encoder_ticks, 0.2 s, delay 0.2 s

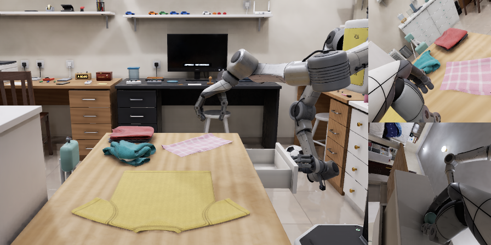R joints 20 20 -109 67 -102 -94 84, 339 -10 668, 100 0 -2, 1 77 64, 6, tips 17 39 132, 22 63 133, 5 59 132, -11 63 131. L joints 62 53 -69 111 42 -69 68, 691 154 924, 0 0 -100, -99 16 0, 49, tips 13 -18 134, 25 -83 136, 6 -84 135, -11 -84 131. Torso joints 703. Base. Camera 770 1478 1222, 2 -97 -24, -100 -2 0
2275,2279,813,2809,893,978,3008,6,17,39,132,22,63,133,5,59,132,-11,63,131,2759,2649,1268,3309,2531,1267,2821,49,13,-18,134,25,-83,136,6,-84,135,-11,-84,131,703,0,0,2048

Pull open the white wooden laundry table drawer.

2266,2276,794,2818,892,959,2995,0,17,74,114,21,43,125,6,55,130,-11,62,131,2758,2650,1268,3310,2530,1267,2822,49,14,-18,134,25,-83,136,6,-84,135,-11,-83,131,704,0,0,2048
